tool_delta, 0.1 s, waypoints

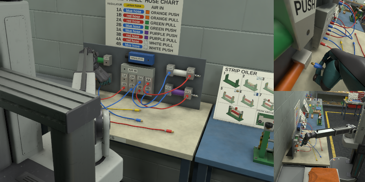R -185 637 1646, -10 89 44, 89 27 -36, 0, tips 19 36 103, 19 60 104, 7 32 69, -8 29 64, -17 31 56. Base. Camera 719, 2 38 93, 100 -4 0

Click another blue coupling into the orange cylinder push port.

R504498503500501499501t501512492i503487493m500500499r500499498l500500499 B500500500
